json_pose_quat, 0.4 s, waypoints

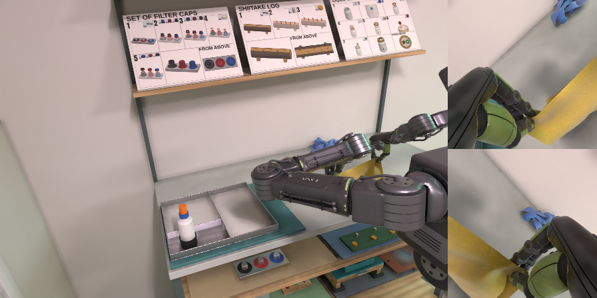R 457 -121 159, 20 -1 -98, 95 23 19, 0, tips 14 31 123, 25 45 124, 6 44 124, -10 43 56, -22 42 51. L 434 93 147, 18 1 -98, -98 5 -17, 0, tips 16 -37 124, 24 -48 125, 6 -42 123, -10 -43 56, -22 -42 51. Base. Camera -349 688 699, 88 -23 -41, -28 -95 -9
{"right": {"position": [0.457, -0.121, 0.159], "rotation": [0.081, 0.616, 0.782, 0.060], "gripper": 0.000, "thumb": [0.014, 0.031, 0.123], "index": [0.025, 0.045, 0.124], "middle": [0.006, 0.044, 0.124], "ring": [-0.010, 0.043, 0.056], "little": [-0.022, 0.042, 0.051]}, "left": {"position": [0.434, 0.093, 0.147], "rotation": [0.068, -0.687, 0.722, -0.056], "gripper": 0.000, "thumb": [0.016, -0.037, 0.124], "index": [0.024, -0.048, 0.125], "middle": [0.006, -0.042, 0.123], "ring": [-0.010, -0.043, 0.056], "little": [-0.022, -0.042, 0.051]}, "base": [0.000, 0.000, 0.000]}

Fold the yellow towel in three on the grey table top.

{"right": {"position": [0.474, -0.116, 0.159], "rotation": [0.081, 0.615, 0.782, 0.061], "thumb": [0.018, 0.061, 0.111], "index": [0.017, 0.032, 0.117], "middle": [0.004, 0.031, 0.116], "little": [-0.021, 0.042, 0.051]}, "left": {"position": [0.450, 0.099, 0.147], "rotation": [0.069, -0.686, 0.722, -0.057], "thumb": [0.019, -0.069, 0.107], "index": [0.018, -0.031, 0.117], "middle": [0.004, -0.031, 0.115], "little": [-0.021, -0.041, 0.052]}, "base": [-0.016, -0.005, 0.000]}
